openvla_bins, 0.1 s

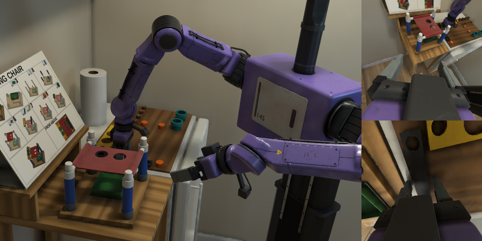R -217 140 1644, -7 90 44, 21 -42 88, 56. L 23 123 1108, -65 23 72, 66 -28 69, 94. Base. Camera 1735, 7 -90 -44

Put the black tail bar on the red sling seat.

128 128 128 128 128 128 44 128 128 128 128 128 128 255 128 128 128
